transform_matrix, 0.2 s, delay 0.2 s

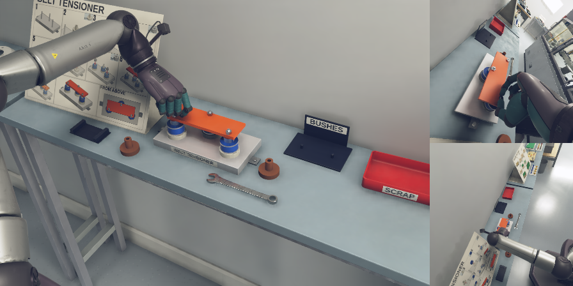R 617 77 961, 0 0 -100, -12 -99 0, 2, tips 17 34 106, 20 57 108, 6 45 63, -10 43 56, -22 42 51. Base. Camera -100 -523 1641, 64 43 -64, 52 -85 -6
matrix: 0.992 -0.124 0.004 0.617 -0.124 -0.992 -0.001 0.077 0.004 0.000 -1.000 0.961; gripper: 0.002; thumb: 0.017 0.034 0.106; index: 0.020 0.057 0.108; middle: 0.006 0.045 0.063; ring: -0.010 0.043 0.056; little: -0.022 0.042 0.051
base: 0.000 0.000 0.000

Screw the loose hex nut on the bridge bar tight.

matrix: 0.940 0.341 -0.004 0.618 0.341 -0.940 -0.001 0.077 -0.005 0.000 -1.000 0.962; gripper: 0.010; thumb: 0.017 0.029 0.106; index: 0.020 0.063 0.108; middle: 0.006 0.045 0.062
